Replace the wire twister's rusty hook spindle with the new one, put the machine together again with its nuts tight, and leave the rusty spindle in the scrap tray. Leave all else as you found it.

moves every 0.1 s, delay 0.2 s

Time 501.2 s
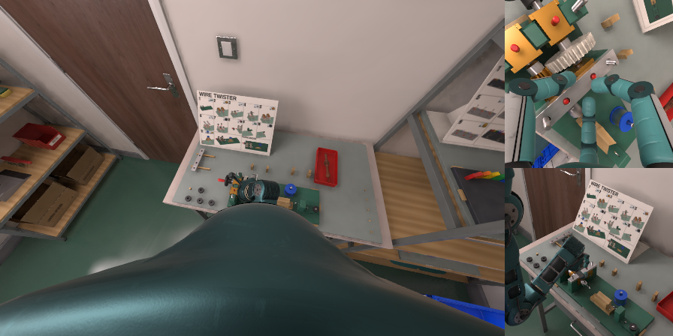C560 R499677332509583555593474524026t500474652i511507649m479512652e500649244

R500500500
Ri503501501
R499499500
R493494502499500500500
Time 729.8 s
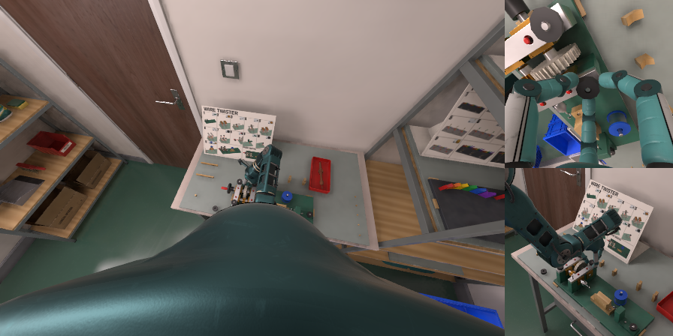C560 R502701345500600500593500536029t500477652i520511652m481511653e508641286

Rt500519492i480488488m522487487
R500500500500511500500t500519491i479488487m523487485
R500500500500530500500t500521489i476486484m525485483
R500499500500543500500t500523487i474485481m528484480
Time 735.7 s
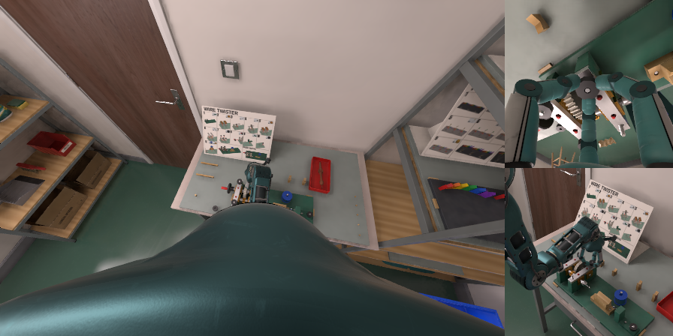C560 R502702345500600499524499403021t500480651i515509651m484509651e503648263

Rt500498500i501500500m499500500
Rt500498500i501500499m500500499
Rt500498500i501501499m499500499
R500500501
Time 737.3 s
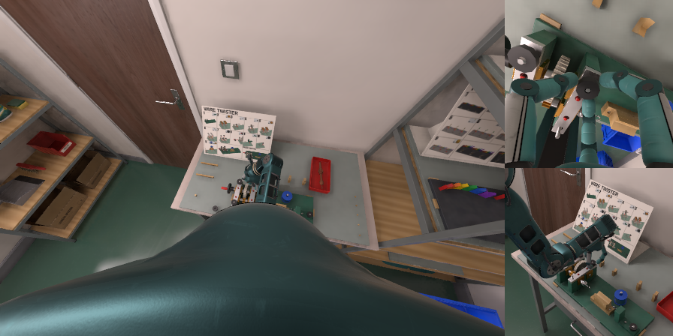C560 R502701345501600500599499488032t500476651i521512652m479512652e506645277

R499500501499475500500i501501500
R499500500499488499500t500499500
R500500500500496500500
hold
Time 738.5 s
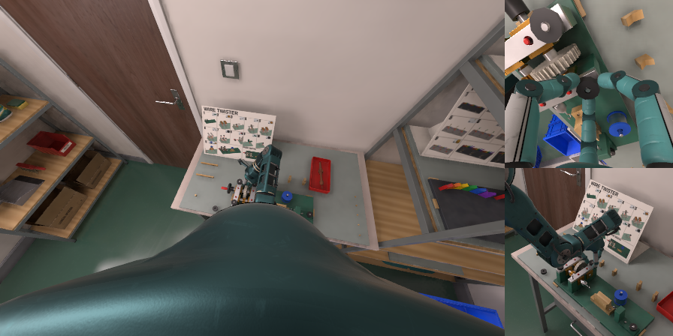C560 R502701345500600500593500536026t500478653i518511652m482511653e508641287

Rt500519490i477487485m525486483
R500499500500511500500i478487486m524486484
R500499500500530500500m523486485
R500499500500543500500
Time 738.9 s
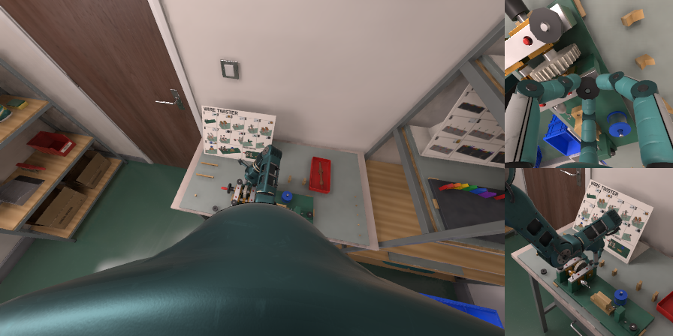C560 R502702345500600500594500534022t500480652i516509651m483510652e508641286

R500499500500547500500
R500499500500547500500t500521489i476486484m526485482
R500499500501547499500t500523487i473484481m529483479
R499499500501548499500t500526485i470483478m532481476
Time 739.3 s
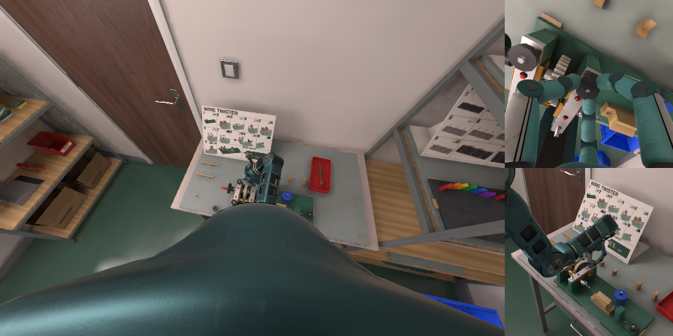C560 R502702345500600499596500472022t500480652i516509651m483510652e507645278

R499499500501548500500
R499499500500548500500
R499499500500547500500
R499499501501537500500
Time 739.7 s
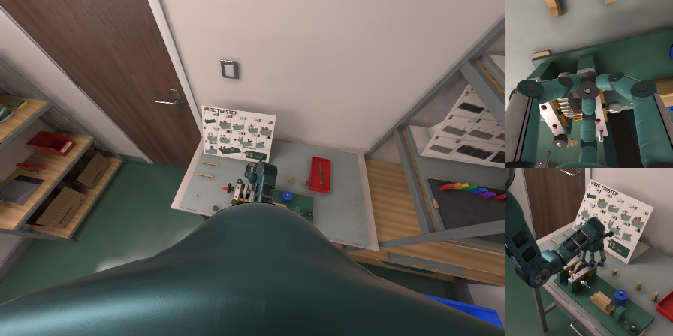C560 R502702345500600500555500416022t500480651i516509651m483510652e504648266

R499499501501518500500
hold
hold
Rt500520490i477487485m525485484
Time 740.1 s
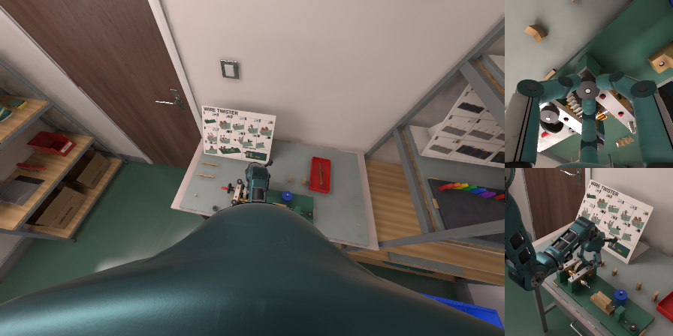C560 R502702345499600500515500401021t500480651i516509651m484510652e502649262

Rt500507497i491495496m509495496
Rt500499500i501500500m499500500
Rt500499500
Rt500498500i501500500m499501500
Rt500498499i501500499m499501499
Rt500496500i502501499m498501499
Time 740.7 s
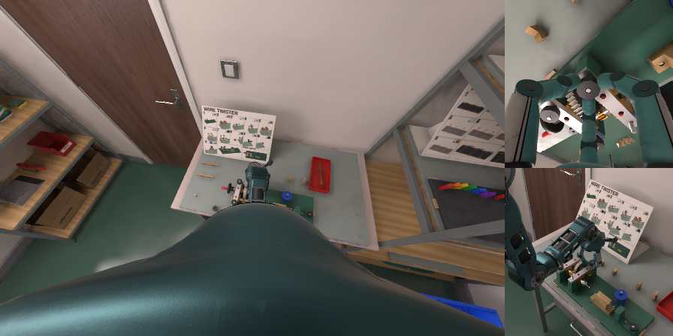C560 R502701345500600501515501401026t500479652i518511652m481511652e502649262

R500500500t500498500m498501499
hold
hold
R500500500500497499500t500499501i501501501m498501501
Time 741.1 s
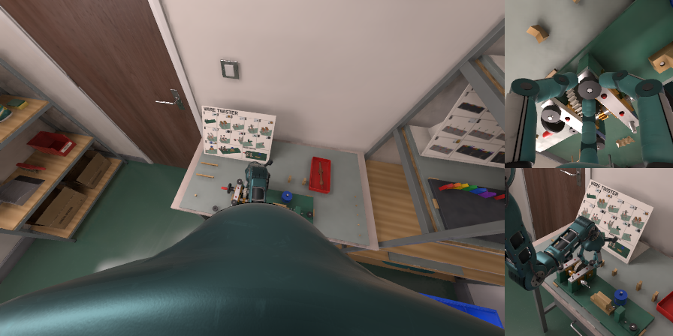C560 R502701345500600500515500401031t500476652i521512651m479512651e502649262

R500501499500481499500t500498501i502501501
R500501499499464500500
R501500500500456501500i502501501
R501499501500455501500t500499500
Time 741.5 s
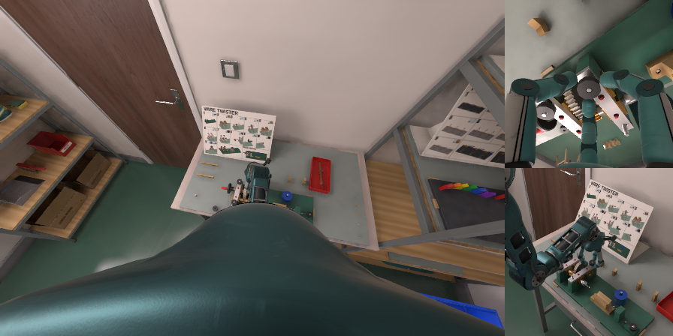C560 R502702345501600500534500406034t500474652i522513652m478513652e502649262

R500500501500455500500
R500500501500455500500
R500500501500454500500
R500500501500454500500
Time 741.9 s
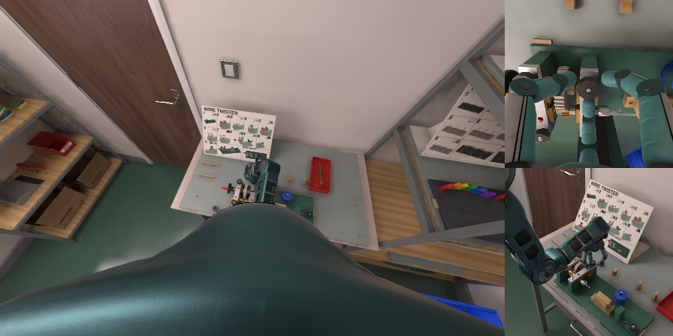C560 R501702345500600500585500448036t500473652i523513653m477513652e505647269

R500500500499455500500
R500499500499458500500
R500499500500469500500
R500500500500482500500
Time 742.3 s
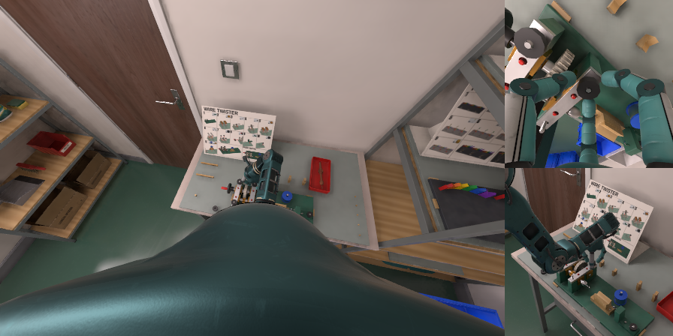C560 R501702345500600500599500513036t500473652i523513653m477513652e507643281

R500501499499492500500
R500500500
hold
Rt500503500i497498500m502499500
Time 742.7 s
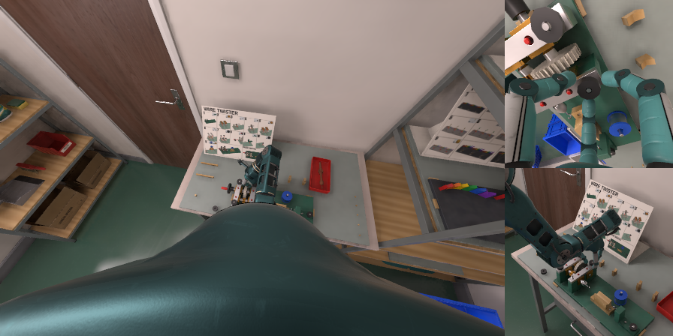C560 R501702345500600500593500537036t500473652i523513653m477513652e507641286

Rt500505500i495497500m504498500
Rt500505500
Rt500505500i495497500m504498500
Rt500503499i496497498m504498498
Rt500513494i483490491m516491491
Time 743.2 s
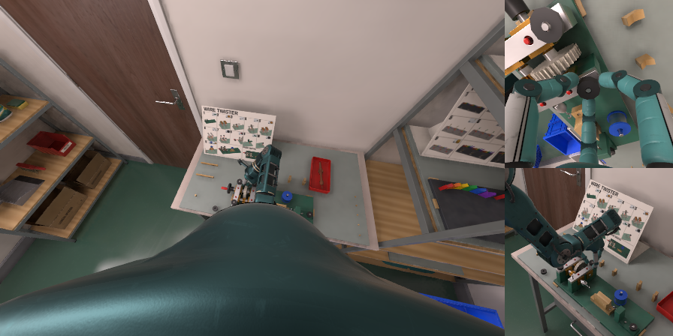C560 R501702345500600500593500536029t500477652i519511653m480511652e507641286

Rt500522488i473485481m526485482
Rt500523487i472484480m527484481
R501499499500503500500t500520489i476486483m525486484
R501499499500520500500i476486484m525485484
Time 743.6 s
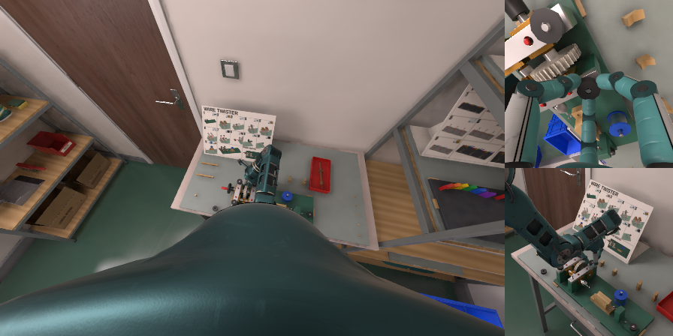C560 R501702345500600500593500536023t500480652i516509652m483510651e507641286

R501499499500538500500t500522487i472484480m528483480
R501499499501546500500t500526485i468482476m532481476
R501499499501548500500t500529482i465480471m536479471
R501499499500549500500t500530480i463479468m538478468
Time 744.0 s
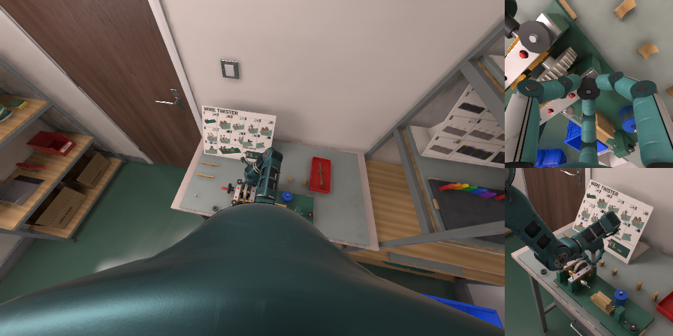C560 R502702345500600500600500509022t500481651i516509651m483510651e508643282

R500499499500549500500i464479469m537478469
R500499499501548500500t500530481
R500499499501548500500
R500498499501549500500t500530480i463479467m538478467
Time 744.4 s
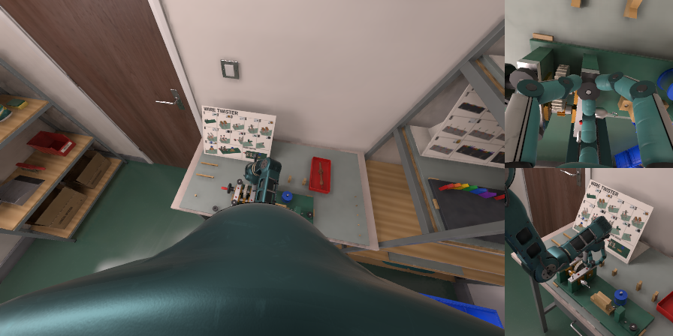C560 R502702345500600499581499441021t500482650i516509651m483510651e505647270

R500498499501545500500t500524486i470483477m531482477
R499498499501528500500t500508496i489494494m512493494
Rt500499500i500500501m500500501
R499498500501502500500t500499500i501500500m499500500
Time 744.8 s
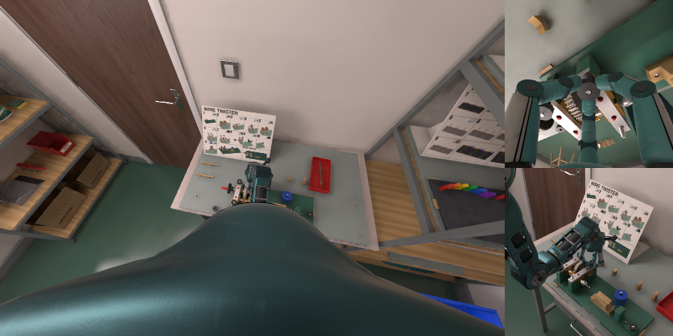C560 R502702345500600499524499403021t500482650i516509651m483510651e502648262

Rt500499500i501500500m499501500
Rt500499499i501501499m499501499
Rt500498499i501501499m498501499
hold
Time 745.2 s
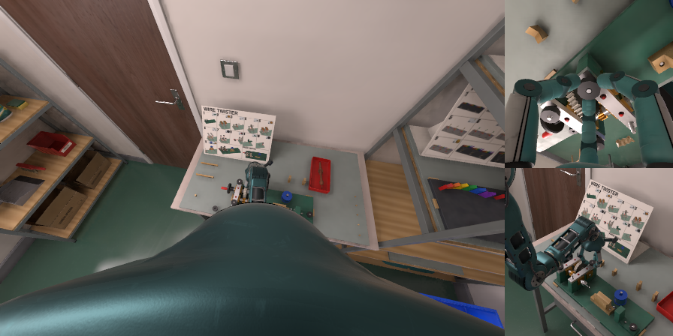C560 R502702345499600500515500401026t500479651i518510652m480511652e502649262

R500500499500497500500t500499500m499500500
R500501499499481499500
R500501500499464500500
R501500501500456500500t500501500
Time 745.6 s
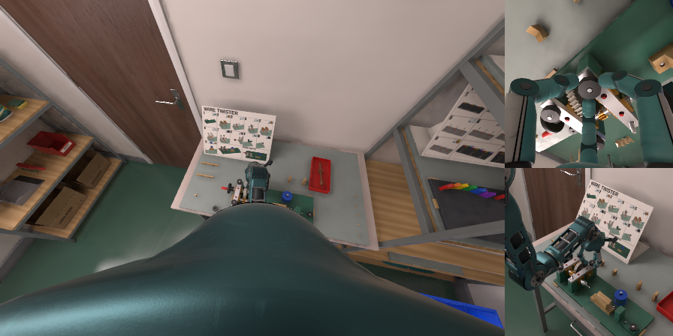C560 R502701345500600500517500401030t500477650i520511651m479512651e502649262

R501499501501455500500i501501500
R501499501500455501500t500498501i503502501m499501501
R500499501500455501500
R500500501500455500500
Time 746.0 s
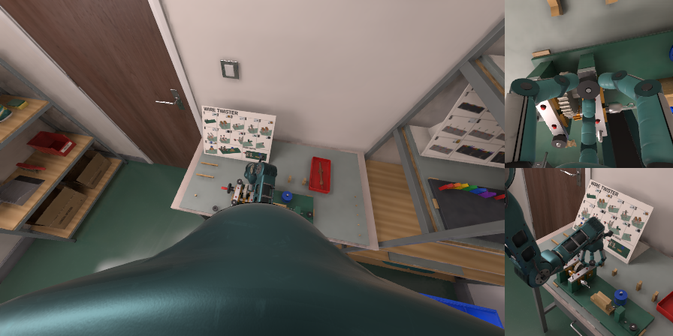C560 R502702345501600500569500428030t500477650i520511651m479512651e504648267

R500500500500455500500t500498501
R500499500499454500500i501501500m499501500
R500500500499457500500t500498501
R500500500500469500500
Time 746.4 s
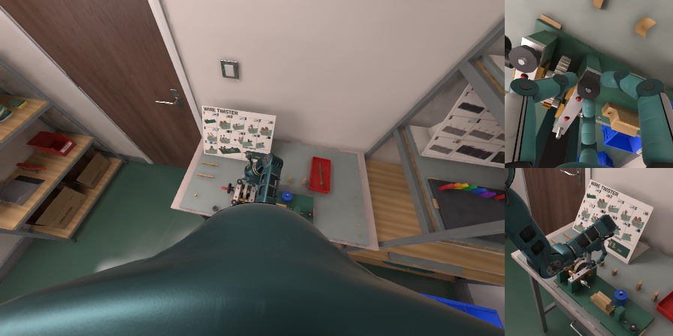C560 R501702345500600501599500487034t500475651i522513652m478513652e507645278

R500500500500482500500
R500500500499492500500
hold
hold
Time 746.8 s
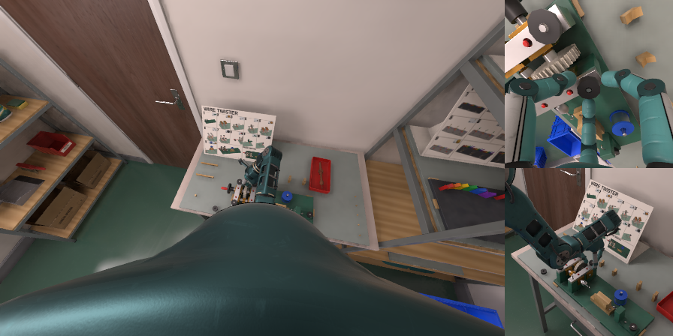C560 R501702345500600501594500534037t500473652i523513652m477513652e507641285

Rt500503500i498499500m501499500
Rt500505500i497498500m503498500
Rt500505500
Rt500505500i497498500m503498500
Rt500501500i497498500m503498500
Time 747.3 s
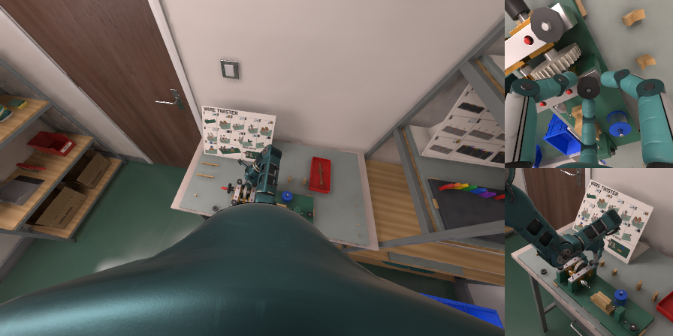C560 R501702345500600500593500536033t500476652i522513652m478513652e507641287

Rt500499500i497498501m503498501
Rt500506498i495497498m505497498
Rt500516493i484491491m516491491
R500500500500503500500t500521490i477487485m523487485
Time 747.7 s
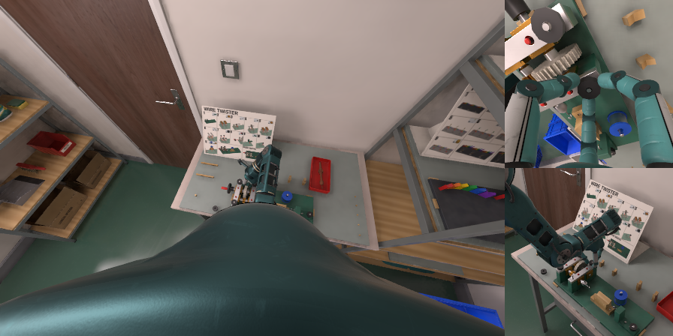C560 R501702345500600500593500536027t500478653i518511653m481511653e508641287

R501500500501520500500t500521489i477486485m523486485
R501499500501538500500t500519490i478487486m522487486
R501499500500546500500t500520490i477487485m523487486
R501499500500548500500t500523488i474485482m525486483
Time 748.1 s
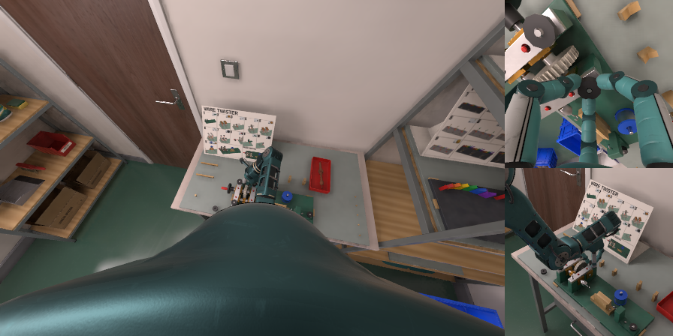C560 R502702345500600500599500517022t500481652i517510651m483510651e508642284

R501499500500549500500t500525486i471483479m528484480
R501499500500548499500t500526485i470483478m529483479
R501499500501548499500
R501499500501548499500m529484479
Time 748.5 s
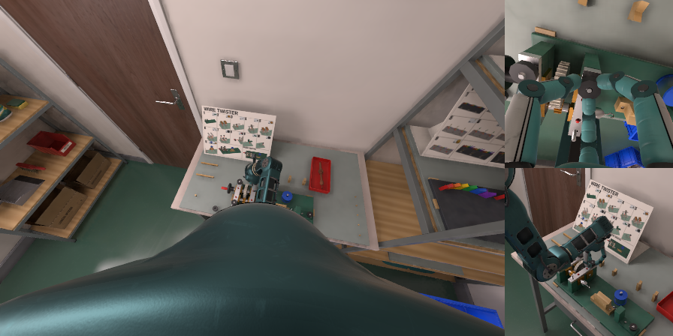C560 R502702345500600499586500448022t500481652i517510651m483510651e506646272

R501499499501548500500
R501499500501545500500
R501499500501529500500
hold
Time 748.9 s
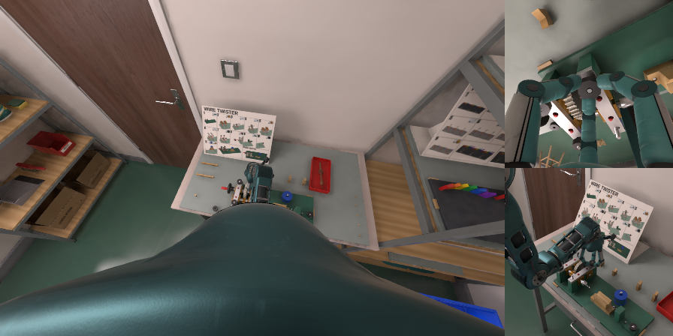C560 R502702345500600500532500405022t500481652i517510651m483510651e503648263

Rt500523487i472484480m527485481
Rt500524486i470484478m529485480
Rt500520489i475486484m524487485
Rt500507497i491495496m509495496
Rt500499500i501500500m499500500
Rt500499500
Rt500499500i501501500m499501500
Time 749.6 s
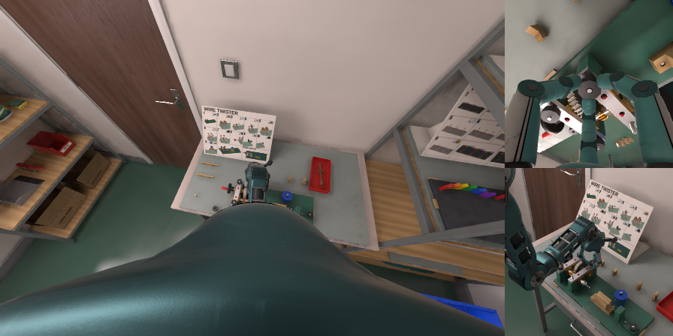C560 R502702345500600500515500401024t500480652i518510652m482510652e502649262

Rt500499500i501501500m499501500
Rt500497499i503502499m498501499
Rt500497499m498501499
Ri502501500
Rt500499500
R500500500500497500500t500498501i501501501m499501501
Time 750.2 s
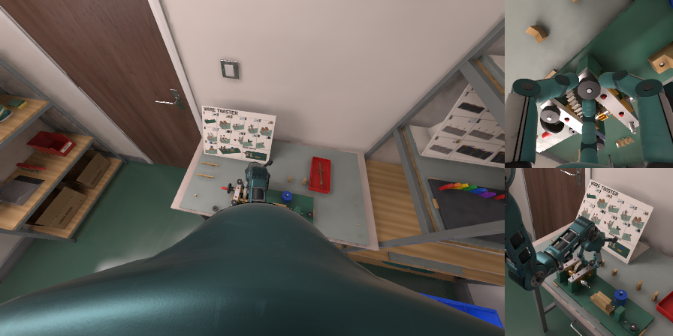C560 R502702345500600500515500401031t500476651i521512651m480512651e502649262

R500500499499482500500m498501501
R500500499499465500500i501501501
R500500501500456500500m499501501
R500500501501454500500t500499500
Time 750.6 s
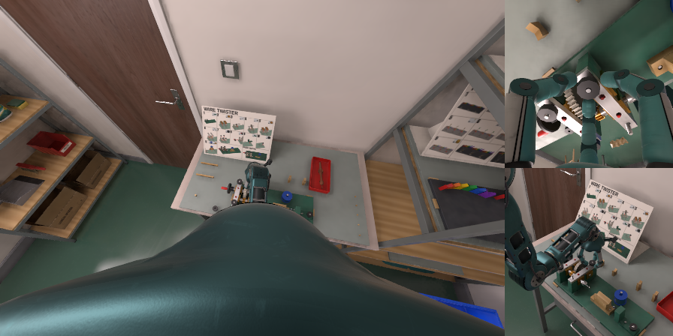C560 R502702345500600500526500404035t500474652i522513652m478513652e502649262

R501500501500454500500
R501500501500454500500
R500500501500455501500
R500500500500455501500
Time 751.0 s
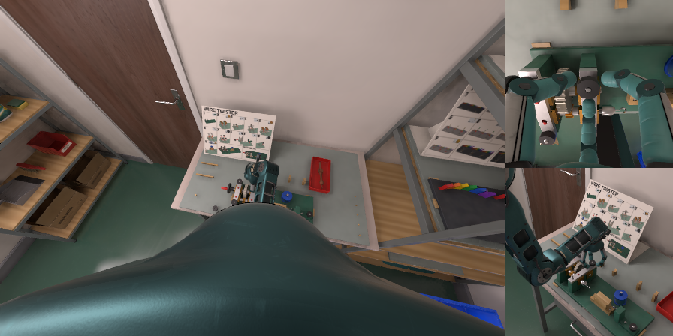C560 R502702345501600500581499441037t500473652i523513653m477513653e505647269

R501499500499455500500
R501499501499457500500
R500500501500469500500
R499500501500482500500
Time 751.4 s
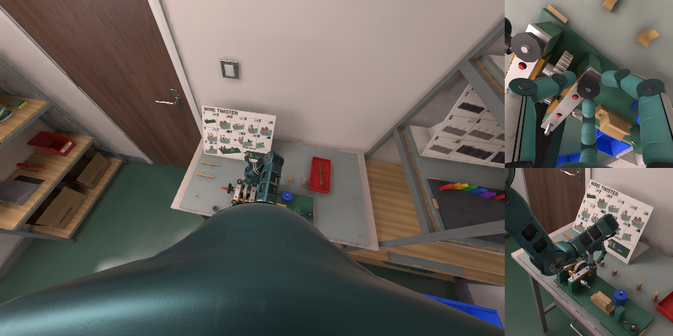C560 R502702345500600500600500505037t500473652i523513653m477513653e507644281

hold
R500500500
R501501499500500500500
Rt500504500i495497500m505497500
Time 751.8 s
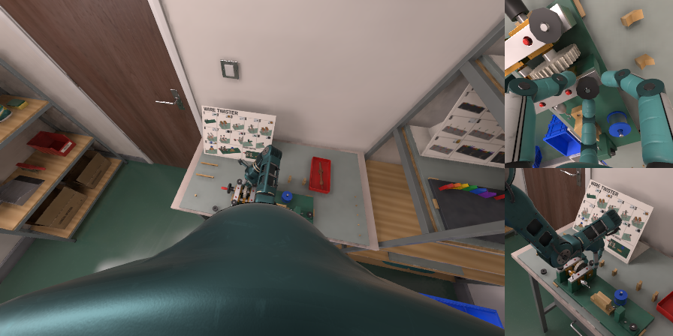C560 R502702345500600500593500536037t500473652i523513653m477513653e508641286

R500500500
Rt500504501
Rt500504501i496498500m504498500
Rt500504500
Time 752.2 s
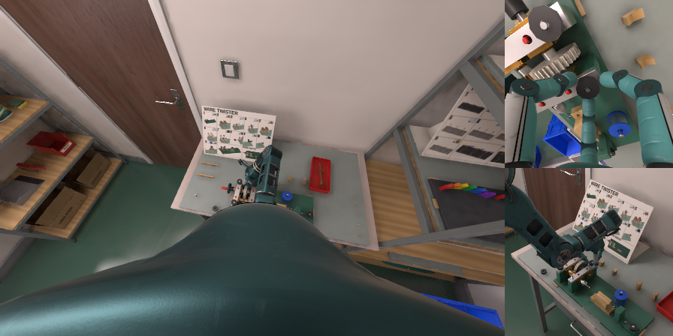C560 R502702345500600500593500536030t500476652i520512653m480512653e508641286

Rt500510495i487492493m514492493
Rt500518490i477487485m524486485
Rt500517491
R500499500500511500500t500514493i482489489m519489489
R500499500500530500500t500515493i481489489m520488488
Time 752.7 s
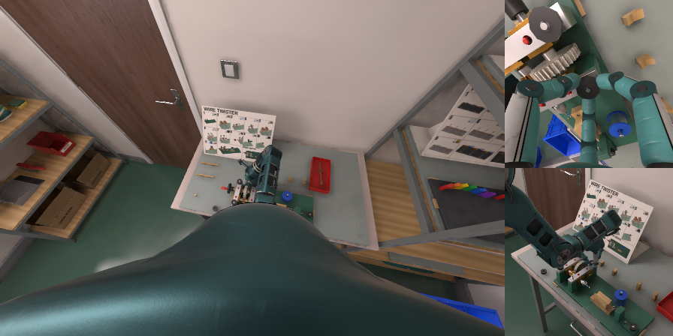C560 R502702345500600500593500536023t500479652i516509652m483510652e508641286

R500499500500543500500t500516492i480488488m521488487
R500499500500547500500t500517492
R500499500500548500500t500519490i477487485m524486484
R499499501501547500500t500522488i474485482m527484481
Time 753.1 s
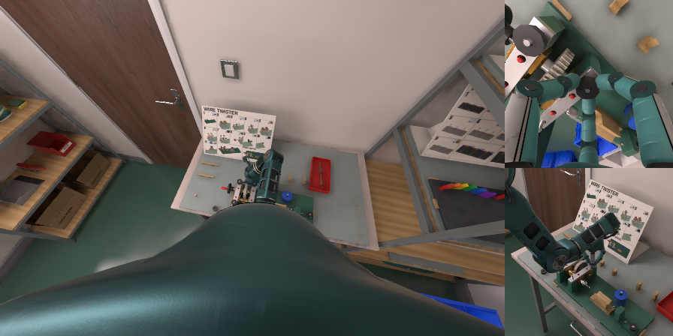C560 R502702345500600500600500499022t500479652i516509651m483510652e507644280

R499499501501547499500t500524487i472484480m529483479
R499499501501548499500t500524487i471483479m530482478
R500499501501548500500t500524486i471483478m530482477
R500499501501547500500
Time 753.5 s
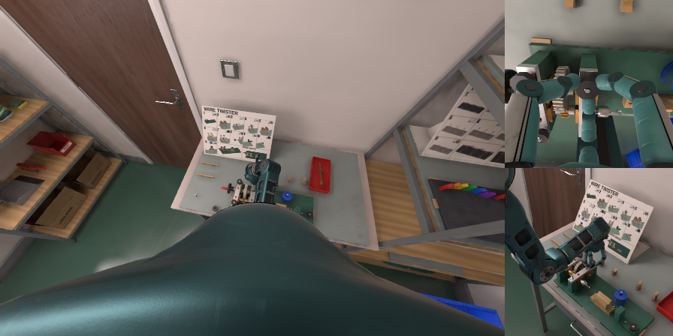C560 R502702345500600499575499434022t500480652i516509651m483510652e504647269

R500498502501537500500t500513494i484491491m517490491
R500498502501518500500t500500501i500500501m500500501
Rt500499500i501500500m499500500
Rt500498500i501501500m499500500
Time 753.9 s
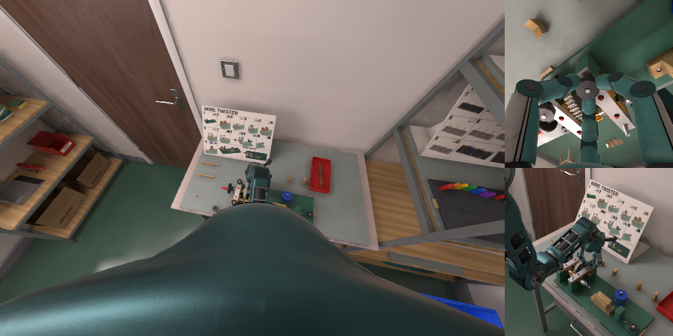C560 R502702345500600500519500402022t500480651i516509651m483510652e502649262

Rt500498499i501500499m499500499
Rt500497500i501501499m499500499
Rt500498500i502501499m499501498
Ri502501499
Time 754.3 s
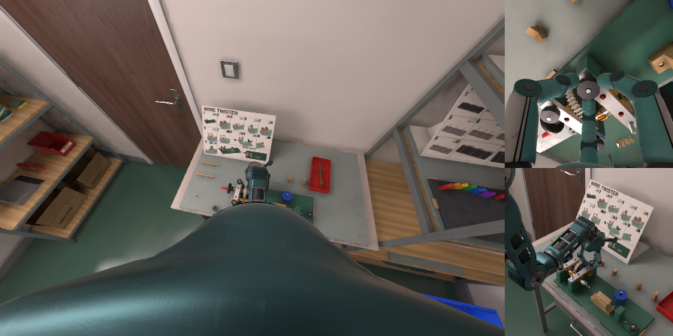C560 R502702346500600501515501401028t500477652i518511652m480512653e502649262

hold
hold
R500501499499490500500
R500501499499472500500m500500501
R500500500500459500500t500499500i502501501m499501501
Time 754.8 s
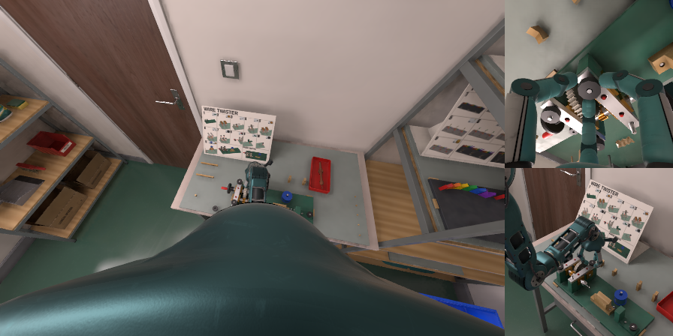C560 R502702346500600501515501401032t500475652i520512651m479512651e502649262

R500500501500455500500t500498500
R500500501500455500500i502501501m499501500
R500500501500455501500t500499501i502501501
R500500500500455501500
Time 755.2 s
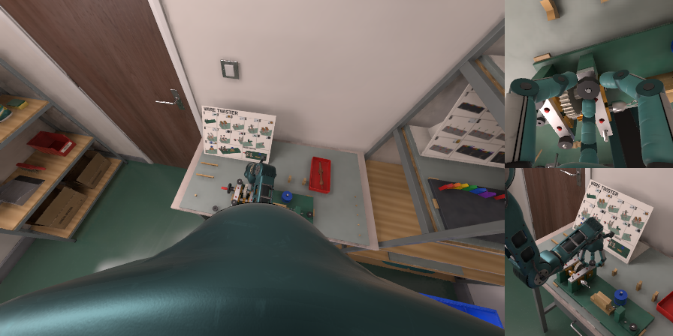C560 R502702345500600500563499422034t500474652i522512652m478513652e504648266

R500499500500454500500
R500499501500455500500
R500499501500455500500
R501500500499462500500
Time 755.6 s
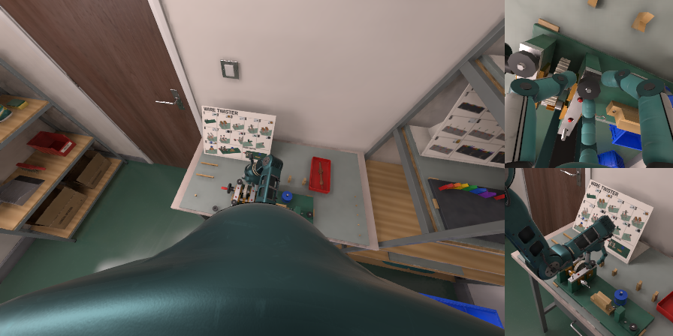C560 R501702345500600500598500479037t500473653i523513653m477513652e506645276

R500500500499476500500
R500500500499488500500
hold
hold
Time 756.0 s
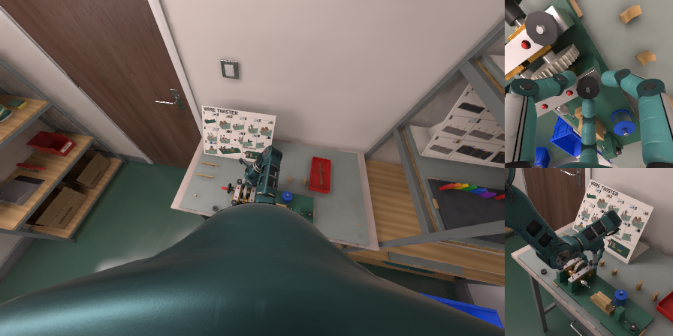C560 R501702345500600500595500533037t500473653i523513653m477513652e507641285

hold
Rt500506500i496497500m504498501
hold
Rt500506500i495497500m504498500
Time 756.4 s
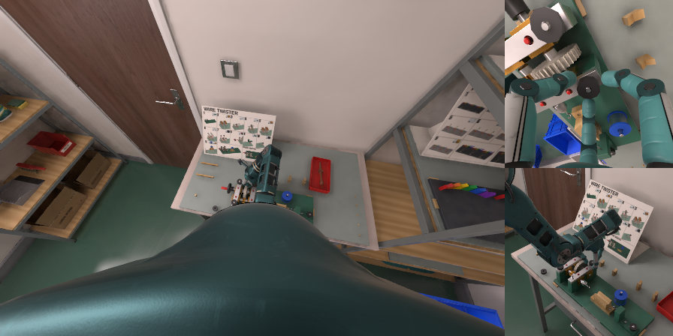C560 R501702345500600500593500536036t500474653i523513653m477513652e507641287

Rt500501500i498499500
Rt500508496i491495495m510494495
Rt500514493i484491491m517490491
R500500500500511500500m515491492
R500500500501529500500t500517492i481489489m520489489
